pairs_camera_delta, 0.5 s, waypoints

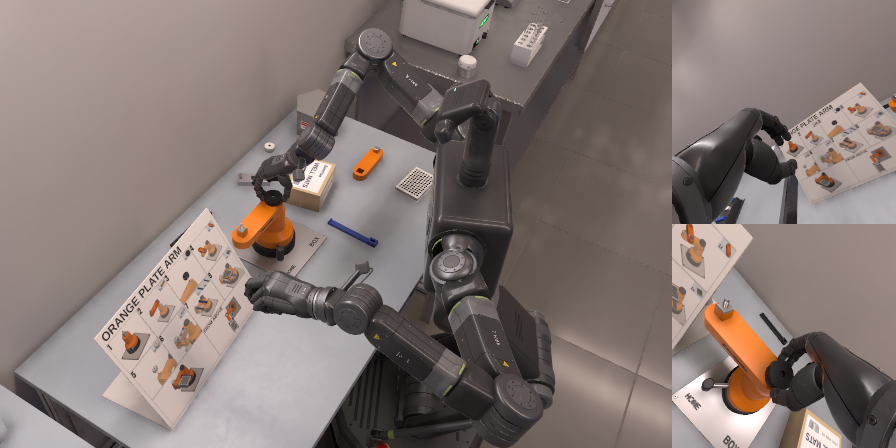R -166 -74 1758, -6 69 72, -98 -19 9, 40, tips 14 18 124, 24 73 125, 5 73 125, -10 42 56, -22 41 51. L -139 150 1293, -54 41 73, 74 64 19, 30, tips 15 -24 124, 24 -69 126, 6 -69 125, -10 -40 66, -22 -40 59. Base. Camera 1423, 7 -68 -73

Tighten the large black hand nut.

R: position x=+1 y=+1 z=-3 rotation rx=-3.7 ry=+44.6 rz=+46.7 grip=-14 thumb thumb_x=+4 thumb_y=+23 thumb_z=-5 index index_x=-2 index_y=-14 index_z=-3 middle middle_x=+0 middle_y=-12 middle_z=-3 ring ring_x=+0 ring_y=+0 ring_z=+0 little little_x=+0 little_y=+0 little_z=+0 | L: position x=+0 y=+1 z=-1 rotation rx=-0.1 ry=+0.0 rz=+0.0 grip=-1 thumb thumb_x=+0 thumb_y=+0 thumb_z=+1 index index_x=+1 index_y=+0 index_z=+0 middle middle_x=+0 middle_y=+0 middle_z=+0 ring ring_x=+0 ring_y=+0 ring_z=+0 little little_x=+0 little_y=+0 little_z=+0 | base forward=+0 left=+0 turn_left=+0.0
